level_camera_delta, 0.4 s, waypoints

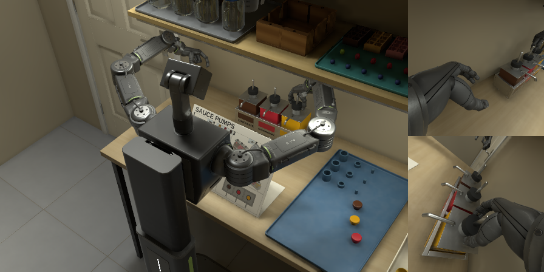R 318 1190 1522, 0 100 0, -56 0 83, 53, tips 13 6 104, 20 72 105, 5 72 105, -8 34 55, -18 33 50. L -82 1148 1778, 39 77 -51, -80 0 -60, 49, tips 13 -8 104, 20 -70 106, 5 -70 106, -8 -34 55, -18 -33 50. Base. Camera 1391, -4 66 75, 100 6 0

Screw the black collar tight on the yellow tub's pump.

R500500500500500500486t500508500i500491500m501498500r500500499l500500500 L500500500500500500499t500501500i500500500m500500500l500500500 B500500500
